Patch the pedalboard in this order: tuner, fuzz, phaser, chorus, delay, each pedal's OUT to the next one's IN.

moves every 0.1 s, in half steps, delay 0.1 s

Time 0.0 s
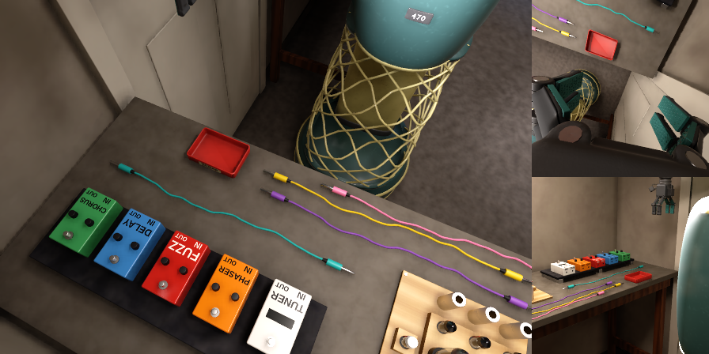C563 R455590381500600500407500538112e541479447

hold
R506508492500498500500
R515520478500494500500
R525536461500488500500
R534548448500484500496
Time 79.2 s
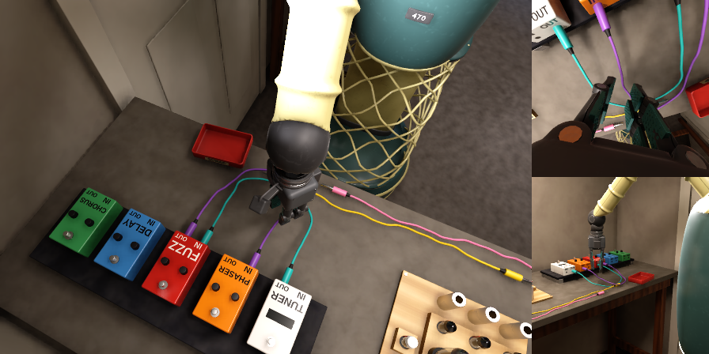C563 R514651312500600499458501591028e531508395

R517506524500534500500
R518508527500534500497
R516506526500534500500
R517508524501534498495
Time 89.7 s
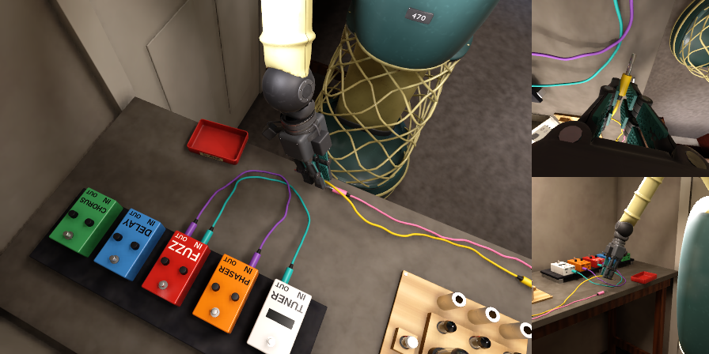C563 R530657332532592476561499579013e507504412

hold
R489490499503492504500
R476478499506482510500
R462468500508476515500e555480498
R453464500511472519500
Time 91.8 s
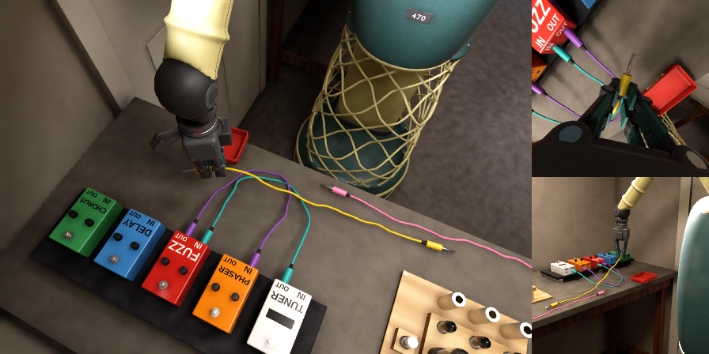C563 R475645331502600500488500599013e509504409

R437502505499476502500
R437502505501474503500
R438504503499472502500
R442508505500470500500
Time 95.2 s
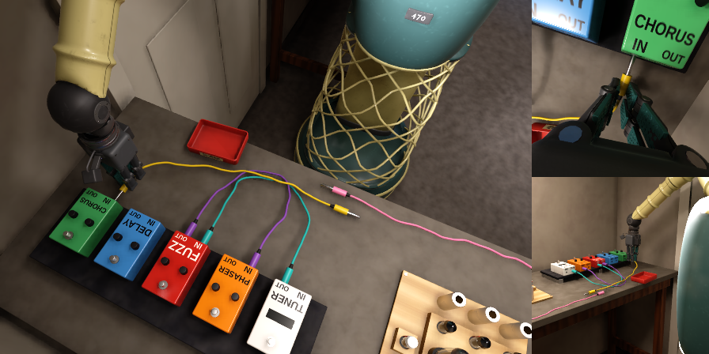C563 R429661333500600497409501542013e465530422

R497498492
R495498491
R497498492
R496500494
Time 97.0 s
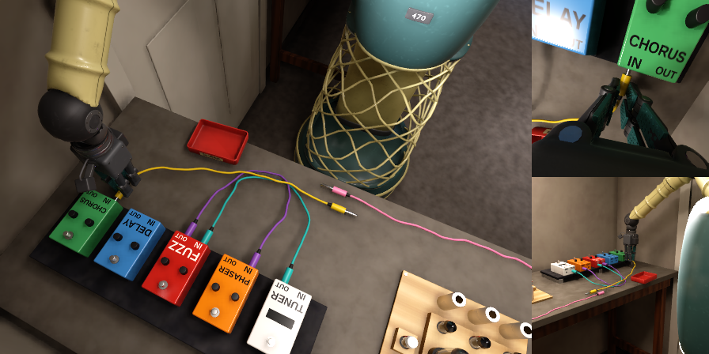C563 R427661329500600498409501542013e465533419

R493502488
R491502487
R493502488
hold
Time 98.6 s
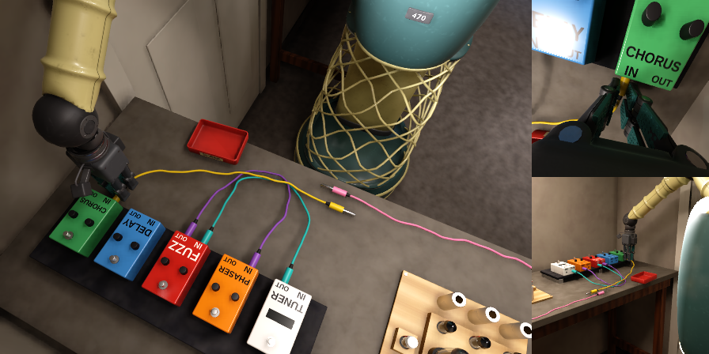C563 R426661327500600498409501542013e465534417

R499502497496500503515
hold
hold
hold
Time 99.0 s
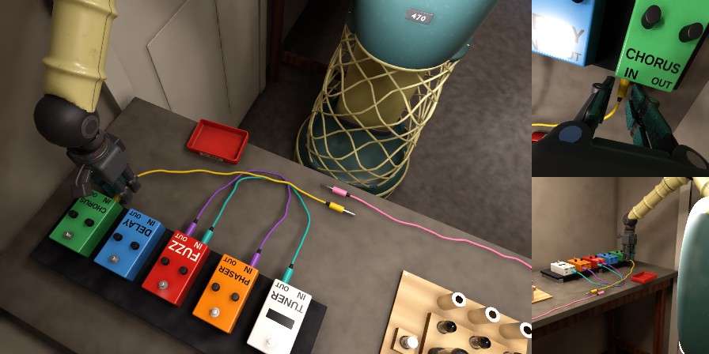C563 R426661326499600497409501542028e465534417

R501498503500500500500
hold
R502498501
R502490501
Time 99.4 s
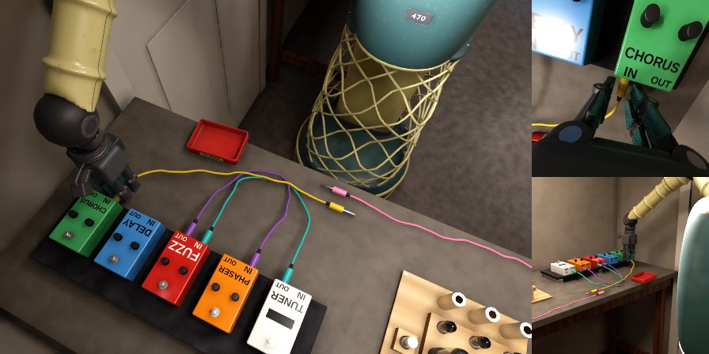C563 R426661326499600497409501542028e465534418

R503480504500500500505
R505468507
R506464512
R505476509500500500497
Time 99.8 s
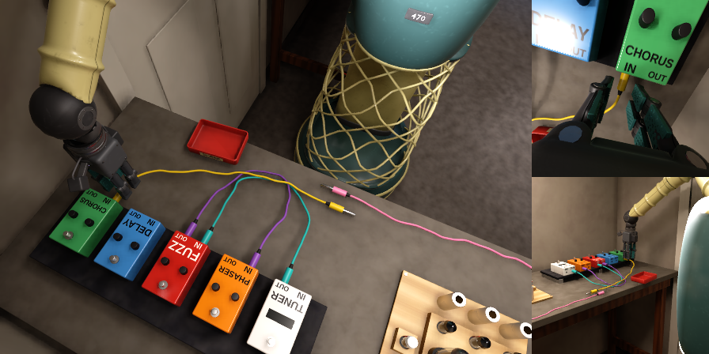C563 R426656327499600497409501542033e466531419

hold
hold
hold
hold
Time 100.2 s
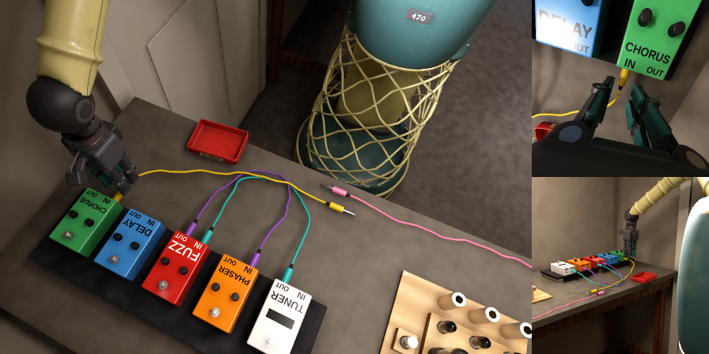C563 R427655328499600497409501542031e466529421

hold
hold
R520494505502496501503
R543490512503488499503e507480512
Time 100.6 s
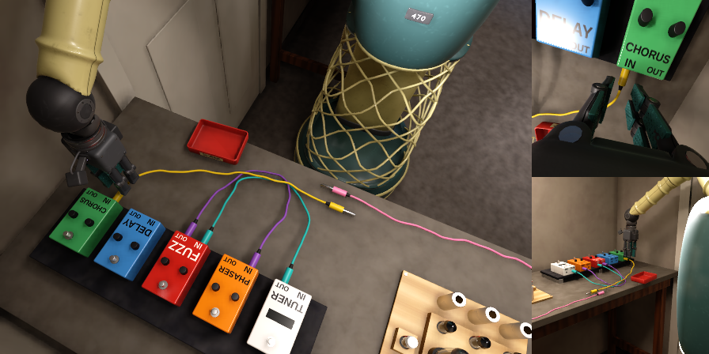C563 R427655328499600497409501542031e466529421

R564484515503482499503
R574482516503478499494
R582486511503474499500
R585490503503470499500
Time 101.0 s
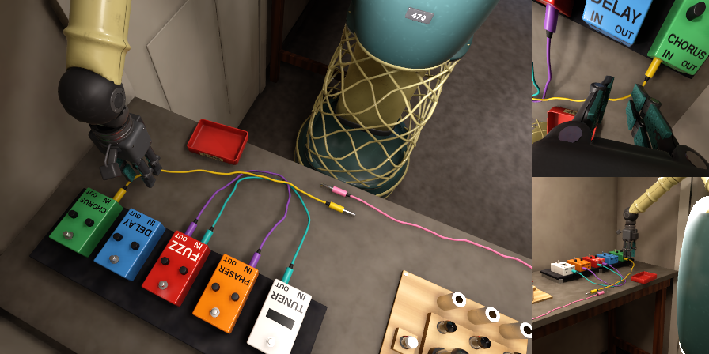C563 R441652332500600499404500528028e469523424

R587494500503468499500e516482503
R583496498501468498500
R580498499501468498500
R580500499500468500500
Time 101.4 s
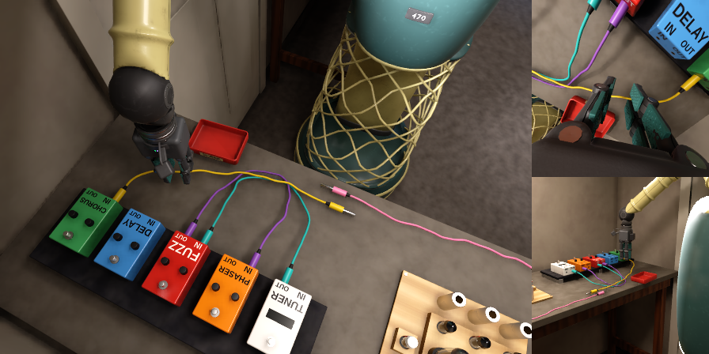C563 R460650332500600500400500504028e474519425

R582500495500468500500
R580500494500468500500e512494493
R576500495501468498500
R576502495501468498500
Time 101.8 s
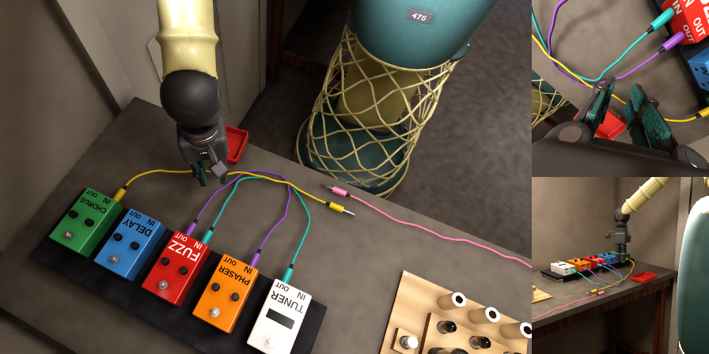C563 R477651331500600500402500479028e478516423

R576504490500468500500
R579504487500468500500
R578502486499468497500
R576502490499468497500
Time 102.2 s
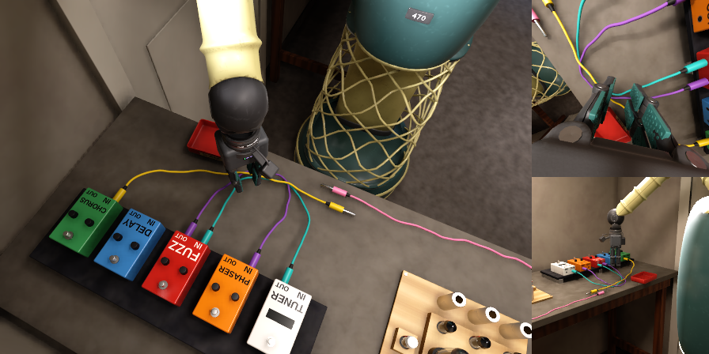C563 R494651329500600500410500456028e483515419

R575502492501468498500e511504481
R578504491500468500500
R579506489500468500500
R579506489500468500500
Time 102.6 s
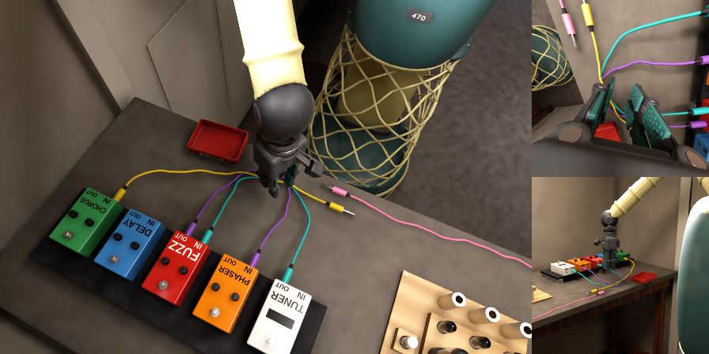C563 R511652327500600500424500435028e486515414

R579516489499468497500e516512468
R578528491499468497503
R571540490500470500500
R570544489500472500496e524528451
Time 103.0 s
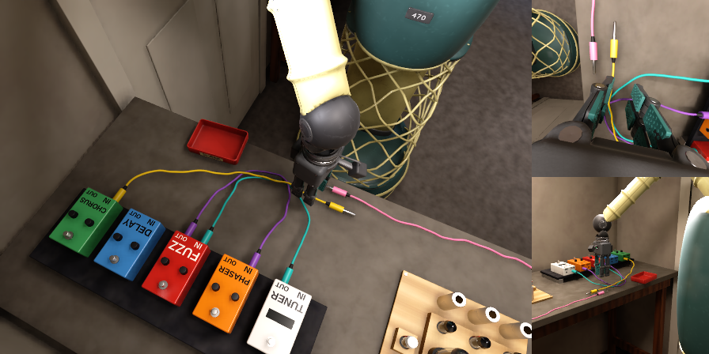C563 R527657324500600500441500419031e492517406

R555534491498478499500
R536524495499486497500
R516510499501492498500
R504504500500498500500
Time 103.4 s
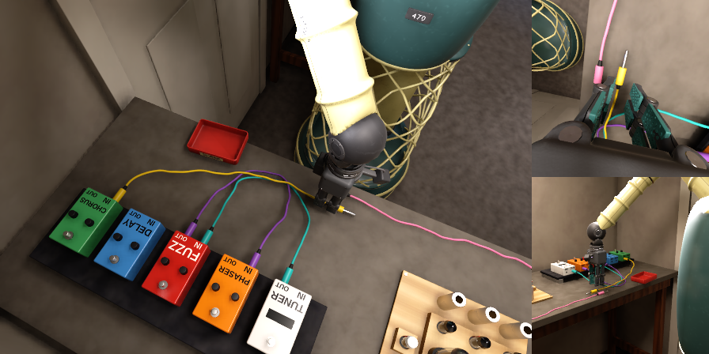C563 R538664323501600500454501411027e496522398

hold
hold
hold
hold
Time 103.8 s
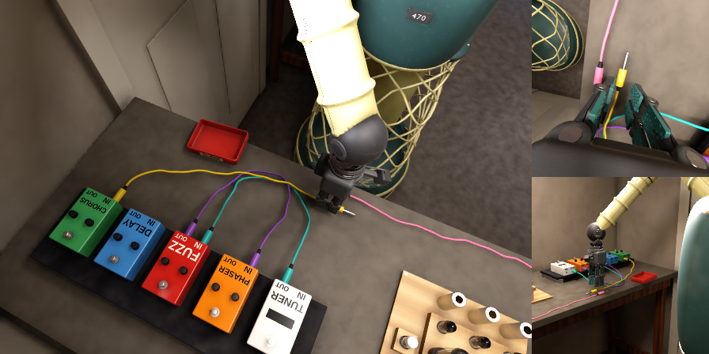C563 R538664323501600500454500411027e497522397

hold
R504502502500498500500
R506506501500496500500
R507508499500494500500
R505510498
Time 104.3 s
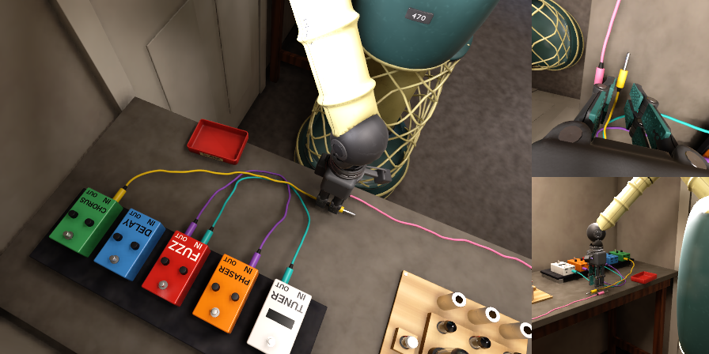C563 R539665323501600500456500410027e497522397

R504510500500496500500
R506510501500496500500
R506508501500496500503
R504510500
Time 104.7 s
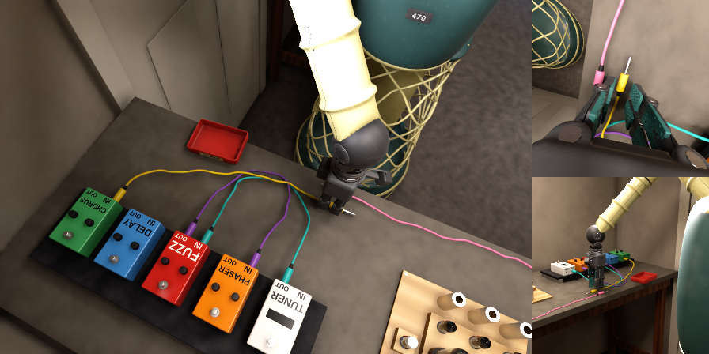C563 R540667323501600500459501409027e497524395

R503512499500500500495
R501512498500500500500
R500512500
R502512501
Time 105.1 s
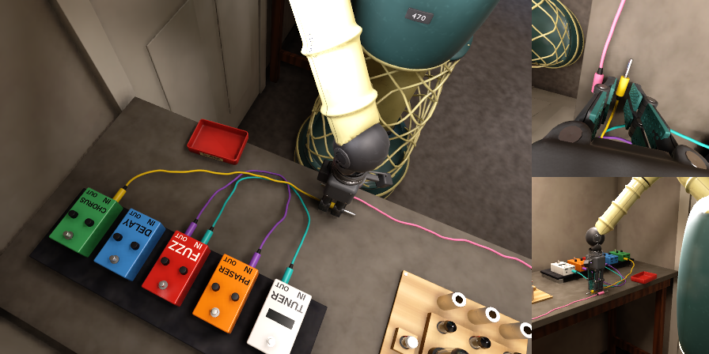C563 R540669322501600500459501409026e498525393

R502510501
R500506500
R500502500500500500503
R500500500500500500503
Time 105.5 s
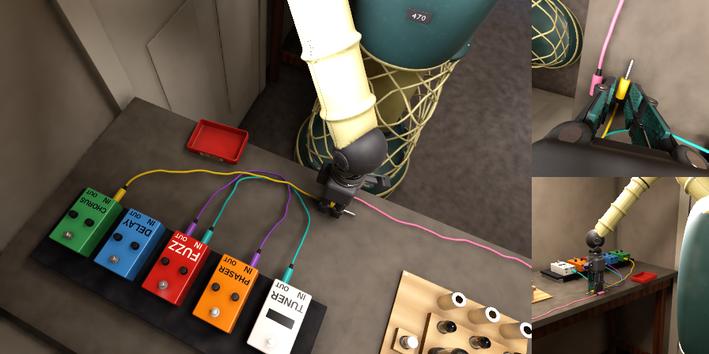C563 R540672322501600501460501409026e498526392

R500500500500500500495
hold
hold
hold
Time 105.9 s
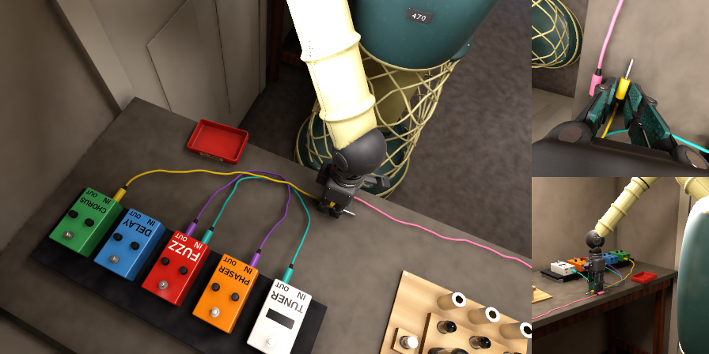C563 R540672322501600501460501409024e498526392

hold
hold
R500500500500500500476
hold
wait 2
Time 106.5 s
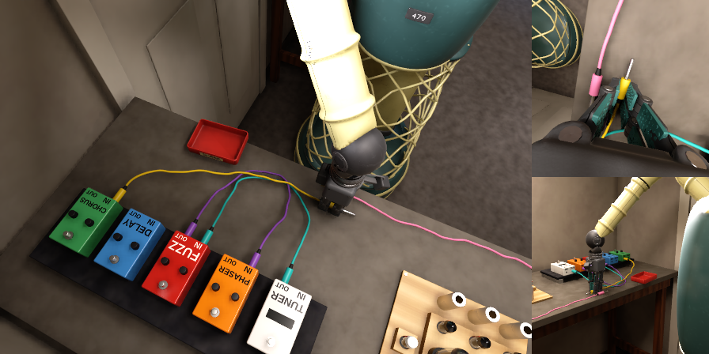C563 R540672322501600501460501409014e498526392

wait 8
R500486500500504500500
R499472497500510500500
R495460493500518500500
R493456488500526500500
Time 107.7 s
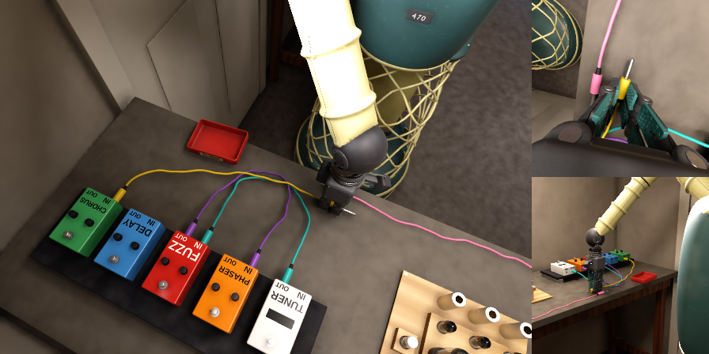C563 R540669322501600500456501410013e498524394

R488458483500530500500e505480518
R484462483500532500500
R477466482500534500500
R477470482500534500500
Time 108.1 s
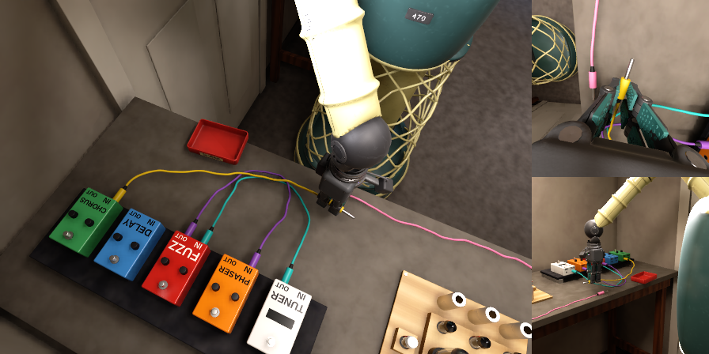C563 R537660319501600500438501422013e500520398

R476476480500534500500
R475478479501534503500
R475480479501534503500
R473480478500534500500e502496501
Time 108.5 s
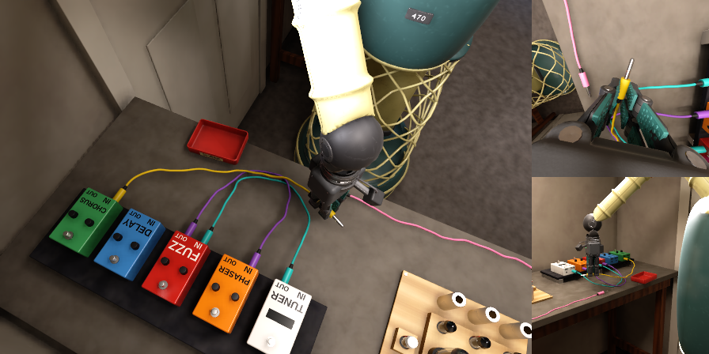C563 R532654315501600500420501440013e502517399

R471484477500532500500
R468488478500532500500
R472492480500534500500
R473496482499534502500
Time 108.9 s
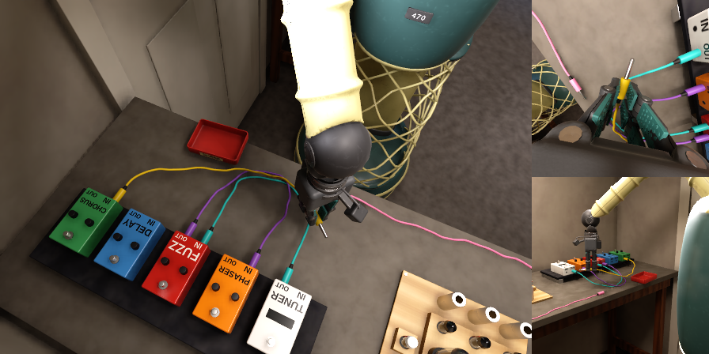C563 R525651310501600500407501462013e503516399

R470498483499534502500
R466498483500534500500
R462500486500532500500
R458500486499532502500
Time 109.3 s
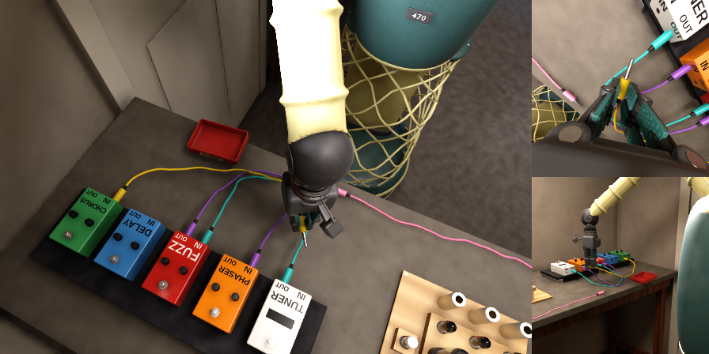C563 R519650306501600500401501488013e505516397

R458498486499534502500
R455498487499534502500e492508498
R452502490498534499500
R446506492498532499500
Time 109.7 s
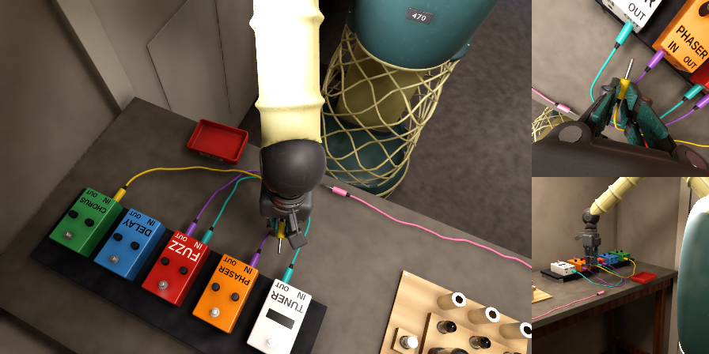C563 R510650303500600500401500513013e505517396

R448508497499532502500
R453512502499530502500
R462528501497522501500
R468544502497512501500
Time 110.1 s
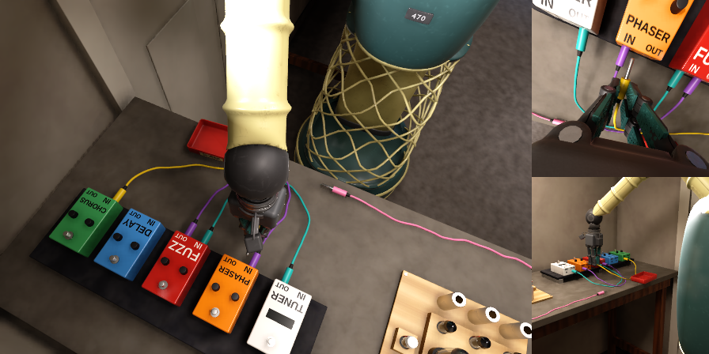C563 R498652302500600499407500537013e503519396

R484542501499506502500
R496528498
R503512499
R502502501
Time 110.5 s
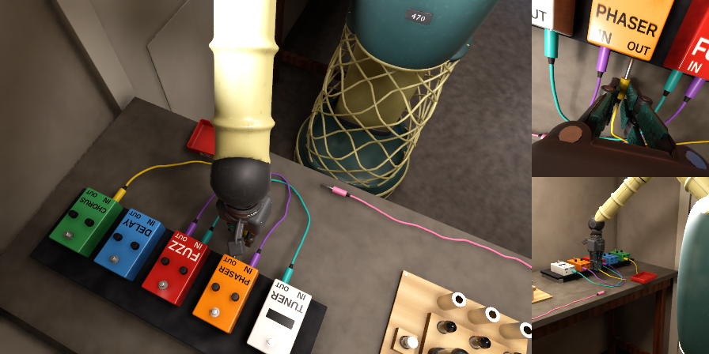C563 R494660302499600498409500542013e502523393

hold
hold
hold
hold
hold
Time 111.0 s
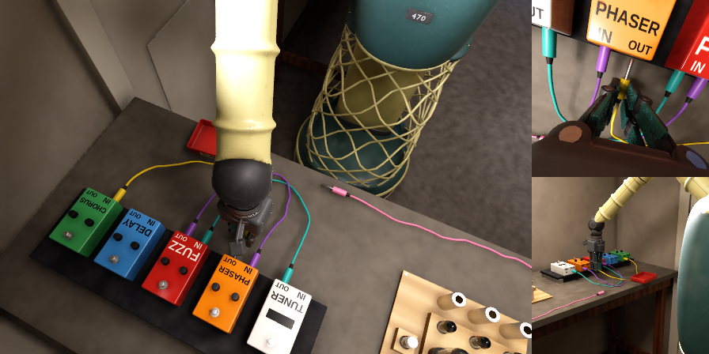C563 R494661302499600498409500542013e502523392

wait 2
R499498497
hold
R499500497
R498500495
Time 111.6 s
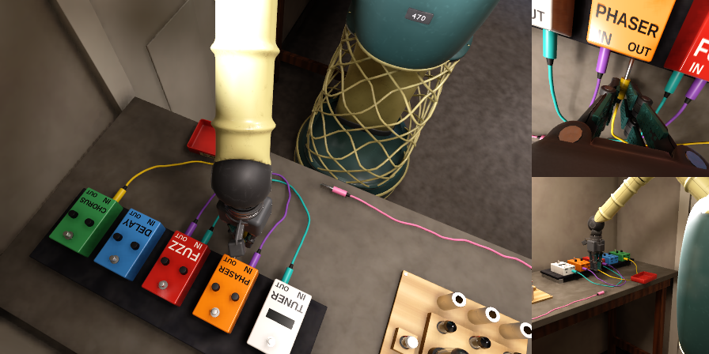C563 R494661302499600498409500542013e502523392

R498498495
R498498495
R498498495
R498498495
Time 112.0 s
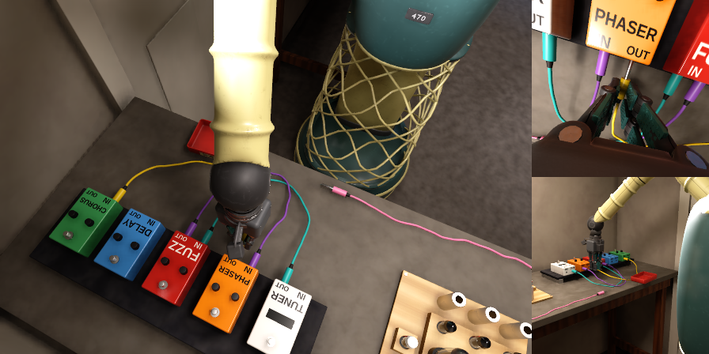C563 R493661301499600498409500542013e502524392

R496496494
R496496494
R497496492
R498498490
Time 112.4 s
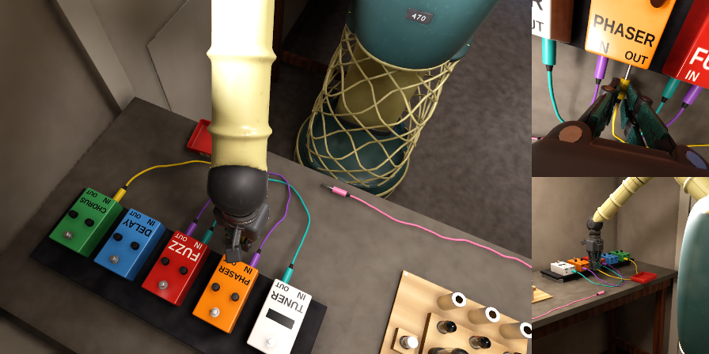C563 R493661300500600499409500542013e501525391

R498498490
hold
hold
hold
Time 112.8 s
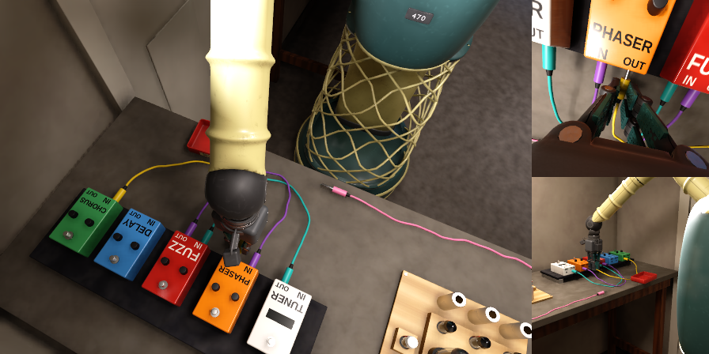C563 R492661298499600499410500543013e501526390

hold
R500498496
R496496494
R497496492
R497496492
R498496490
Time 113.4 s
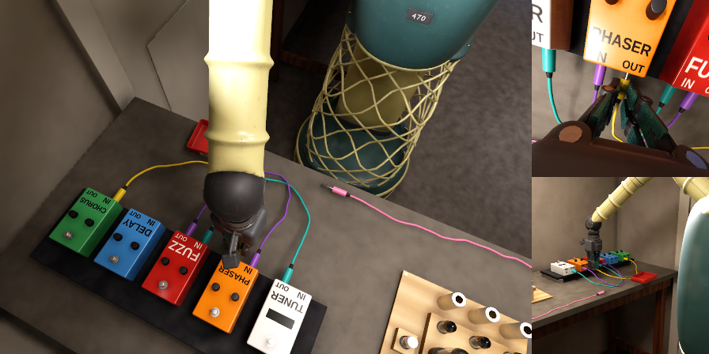C563 R492661298500600499409500542013e501526390

R496498489
R494498488
R494498488
R495498487
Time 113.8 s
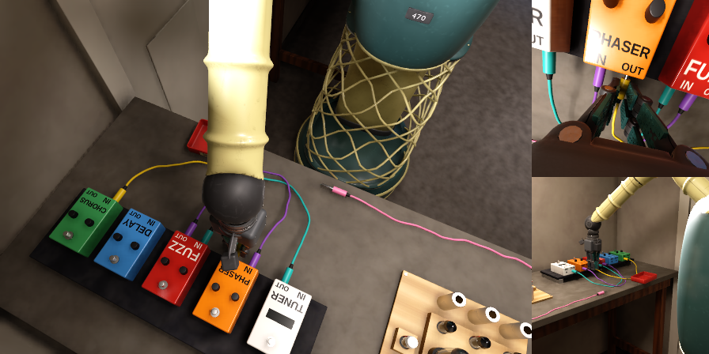C563 R491661297500600499409500542013e501527389

R497498488
R496498489
R496498489
R496498489
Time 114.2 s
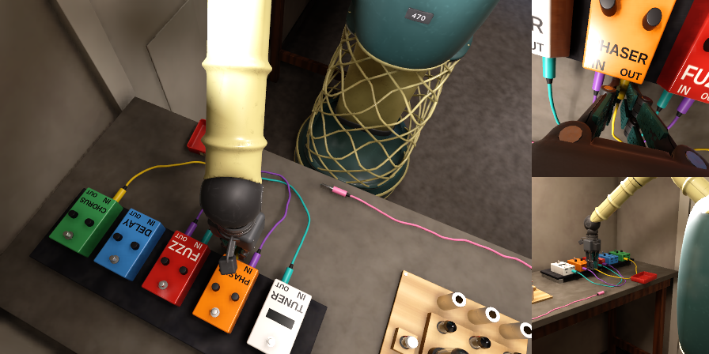C563 R491661295500600499410500543013e501528389

R498498490
R498498490
hold
R498498490
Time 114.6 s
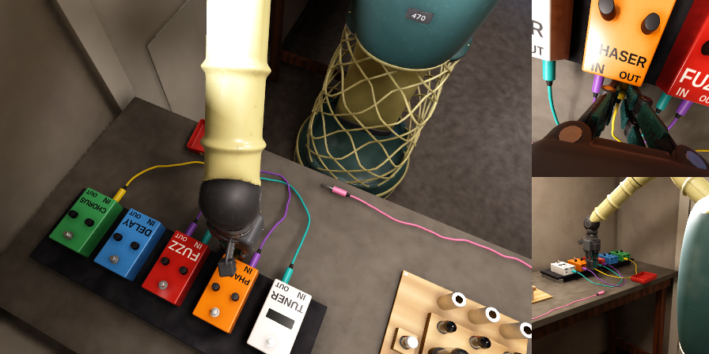C563 R490661295499600499410500543013e501529388

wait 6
R499498493
R499498497497498501515
R499498497497498501510
R500500500498500499500
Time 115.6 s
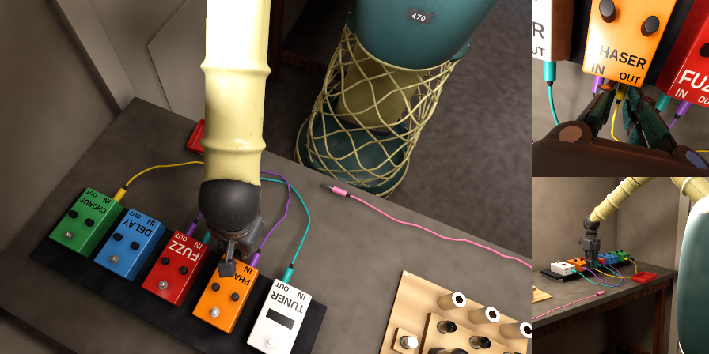C563 R490660294499600499409500542030e501528388

hold
hold
hold
R503498499
R502490501
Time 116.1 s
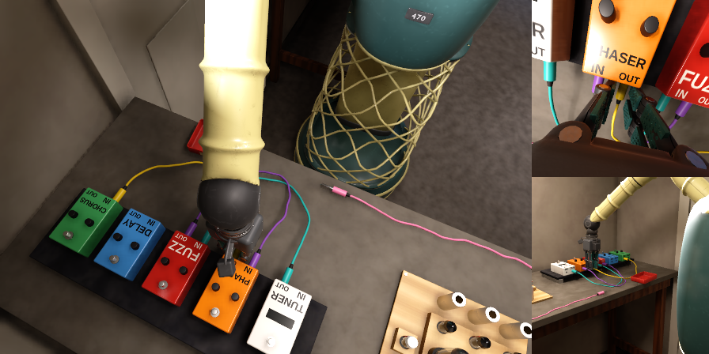C563 R490661294500600498409501542024e500528389

R501480503500500500505
R503470508
R506466510
R505478507500500500497
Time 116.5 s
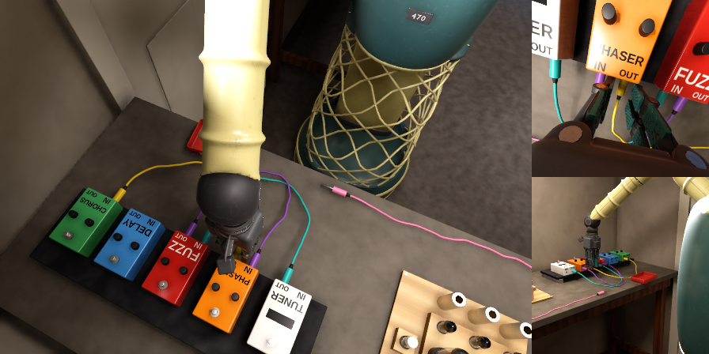C563 R490657295500600498409501542029e501526391

R503494504
hold
hold
R502498501
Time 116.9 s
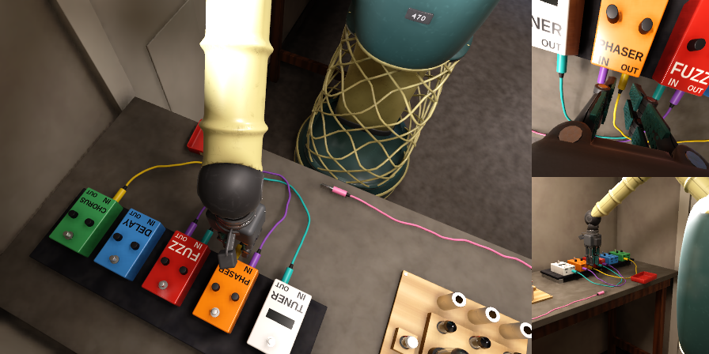C563 R491654296500600498409501542026e501524392

hold
hold
hold
R512496508500508500500
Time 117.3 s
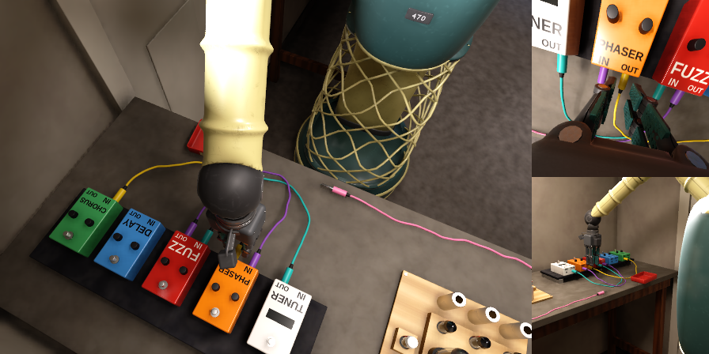C563 R491654296500600498409501542026e501524392

R524490518502516501505
R536486526502524501500
R543486530503530499503
R546490529501534498500
